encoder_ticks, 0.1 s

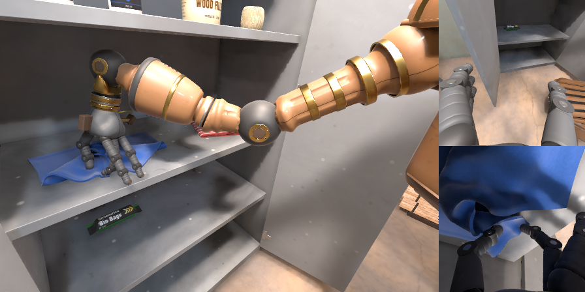R joints 50 9 60 19 -100 -166, 733 -274 780, 18 21 -96, -95 28 -12, 29, tips 0 -25 145, 23 102 129, 0 22 146, -23 103 129. L joints -25 49 91 125 -56 -14, 404 342 642, 43 -80 -41, -89 -46 -1, 126, tips 0 76 145, 23 -74 147, 0 -74 147, -23 -74 147. Torso joints 611. Camera 435 137 1074, 2 -89 -46, -100 -5 7
2612,2148,2730,2264,914,160,29,0,-25,145,23,102,129,0,22,146,-23,103,129,1769,2608,3078,3469,1414,1886,126,0,76,145,23,-74,147,0,-74,147,-23,-74,147,611

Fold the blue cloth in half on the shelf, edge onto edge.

2622,2148,2705,2261,930,155,0,0,6,131,23,97,134,0,-19,122,-23,97,134,1768,2609,3079,3469,1415,1886,126,0,76,145,23,-74,147,0,-74,147,-23,-74,147,611
